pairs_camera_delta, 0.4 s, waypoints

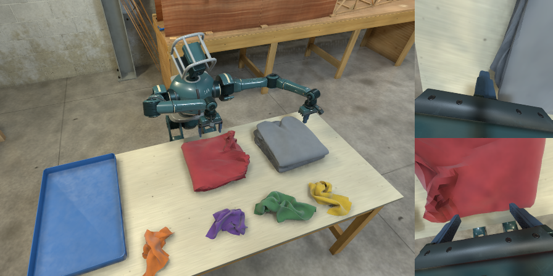R 16 -32 1462, 0 71 70, -95 23 -23, 110. L 638 -111 1634, 4 70 71, -94 26 -21, 0. Base. Camera 1938, 0 -71 -70

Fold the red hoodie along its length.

R: position x=+0 y=+0 z=+0 | L: position x=-16 y=+6 z=-5 rotation rx=+0.1 ry=+0.1 rz=+0.3 | base forward=+0 left=+0 turn_left=+0.0
